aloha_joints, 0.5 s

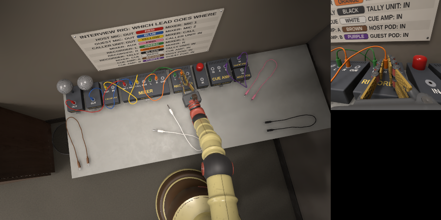R joints -7 20 85 47 160 60 9, 792 181 75, 91 42 -6, 42 -91 1, 12. Torso joints 200. Base. Camera 327 219 1294, 21 3 -98, 11 -99 -1
[-0.126, 0.356, 1.487, 0.812, 2.786, 1.050, 0.155, 0.09, 0.200, 0.000, 0.000, 0.000]

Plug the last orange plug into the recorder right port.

[-0.125, 0.365, 1.485, 0.814, 2.780, 1.039, 0.160, 0.00, 0.200, 0.000, 0.000, 0.000]
